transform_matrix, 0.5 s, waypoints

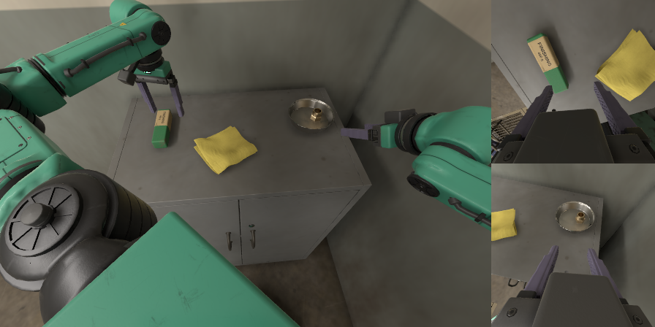R 558 85 169, 45 59 -67, 80 -60 0, 50. L 345 533 122, 0 0 -100, 48 -88 0, 72. Camera 110 49 544, 45 38 -81, 64 -77 0
right matrix: 0.403 0.798 0.447 0.558 0.536 -0.602 0.592 0.085 0.741 0.001 -0.671 0.169; gripper: 0.050
left matrix: 0.878 0.478 0.001 0.345 0.478 -0.878 -0.004 0.533 -0.001 0.004 -1.000 0.122; gripper: 0.072

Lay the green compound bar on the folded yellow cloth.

right matrix: 0.404 0.798 0.447 0.558 0.536 -0.602 0.591 0.085 0.741 0.001 -0.671 0.168
left matrix: 0.683 0.730 0.002 0.331 0.730 -0.683 0.004 0.582 0.004 -0.001 -1.000 0.114; gripper: 0.069
